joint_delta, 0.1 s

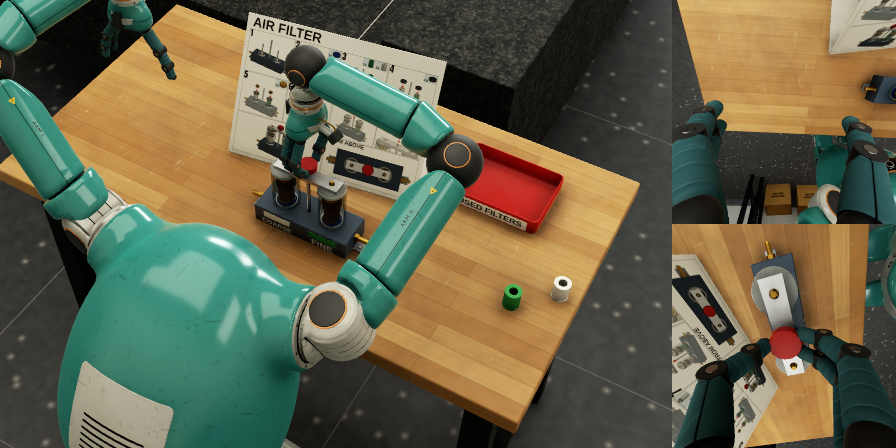R joints 137 44 -66 103 115 -101 -75, 397 8 1024, 0 0 -100, -98 19 0, 25, tips 0 -21 144, 12 21 146, -12 21 146. L joints 37 137 8 94 -44 100 -71, 401 391 1106, 0 0 -100, 0 -100 0, 126, tips 0 75 145, 12 -74 147, -12 -74 147. Torso joints 355. Base. Camera -653 -660 2337, 55 32 -77, 50 -86 0

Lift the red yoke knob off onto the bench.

R503499499497503499216485t500537479i500467485m500470486 L502499499501500500501500 B500500500
